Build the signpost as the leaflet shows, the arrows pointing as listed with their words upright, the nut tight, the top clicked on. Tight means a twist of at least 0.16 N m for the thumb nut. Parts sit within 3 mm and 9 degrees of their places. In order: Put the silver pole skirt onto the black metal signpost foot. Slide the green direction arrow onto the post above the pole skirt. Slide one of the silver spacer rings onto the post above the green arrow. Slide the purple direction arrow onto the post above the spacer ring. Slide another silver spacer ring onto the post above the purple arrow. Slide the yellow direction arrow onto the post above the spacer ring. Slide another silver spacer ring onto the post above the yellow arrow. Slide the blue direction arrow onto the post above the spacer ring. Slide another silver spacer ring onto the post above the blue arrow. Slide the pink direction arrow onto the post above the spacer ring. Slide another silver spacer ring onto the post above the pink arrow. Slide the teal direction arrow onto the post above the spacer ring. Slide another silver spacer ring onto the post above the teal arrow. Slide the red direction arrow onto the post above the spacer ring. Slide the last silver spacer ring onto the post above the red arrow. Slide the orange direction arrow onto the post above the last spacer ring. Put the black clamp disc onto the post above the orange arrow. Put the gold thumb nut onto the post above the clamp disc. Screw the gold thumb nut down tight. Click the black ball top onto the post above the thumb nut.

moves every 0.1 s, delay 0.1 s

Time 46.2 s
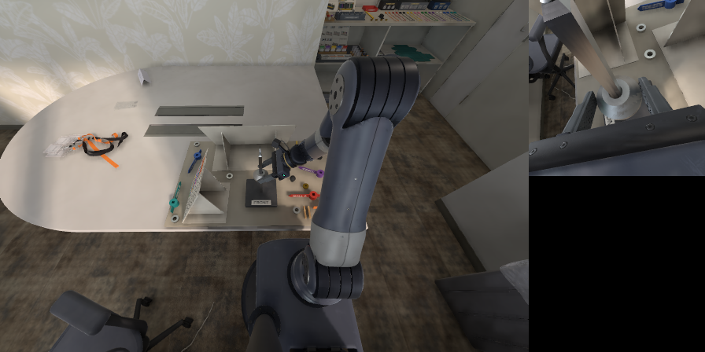C556 R497650349423564500500500600062e541539310 E500556

R501505499
R501505499
R501505499
R501504499
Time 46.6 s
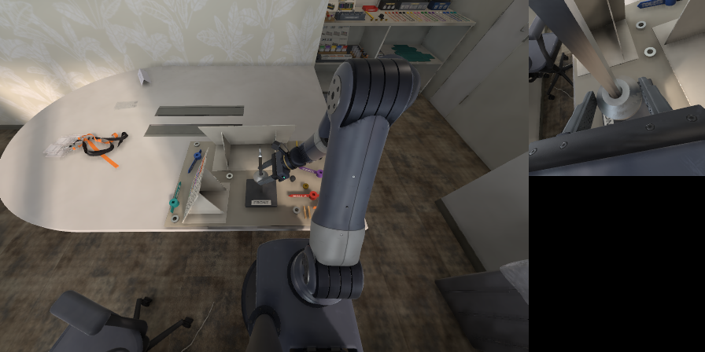C556 R497653349423564500500500600062e541540312 E500556

R501504499
R501505499
R501505499
R501505499
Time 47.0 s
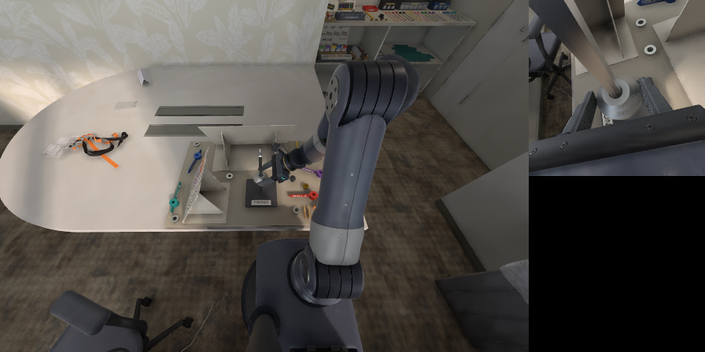C556 R497655349423564500500500600062e541542314 E500556

R501505499
R501505499
R501505499
R501504499
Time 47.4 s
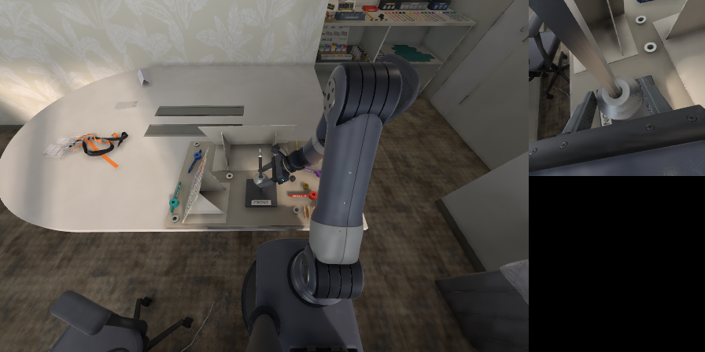C556 R497658349423564500500500600062e541543316 E500556

R501504499
R501505499
R501506499
R501505499
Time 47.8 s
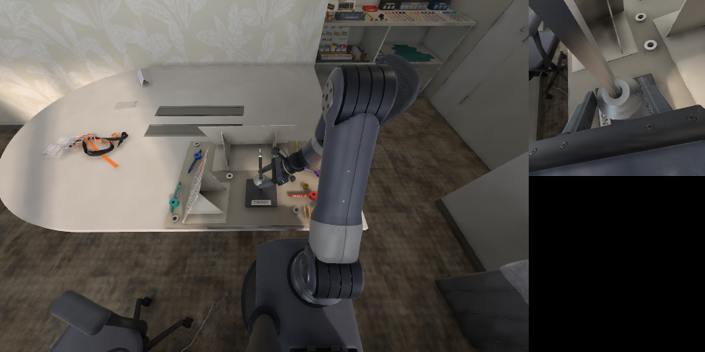C556 R497660349423564500500500600062e541545318 E500556

R501504500
R500504499
R500505499
R500505499
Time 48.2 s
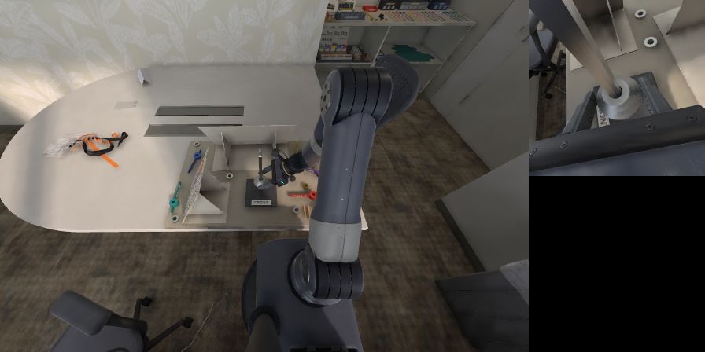C556 R497663349423564500500500600062e541546320 E500556

R501505500
R501504500
R500505499
R500505499
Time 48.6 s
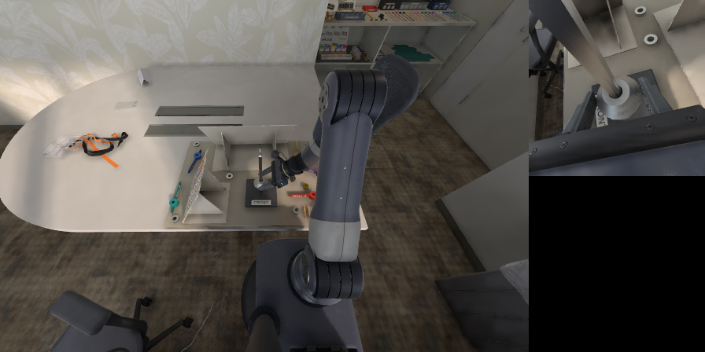C556 R497665350423564500500500600062e541548322 E500556

R500505499
R501504499
R501505499
R500505499
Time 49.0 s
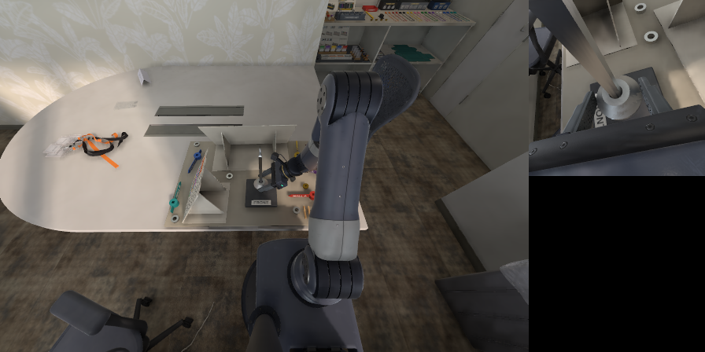C556 R497668349423564500500500600062e541550323 E500556

R500505500
R500504499
R501505499
R501505499
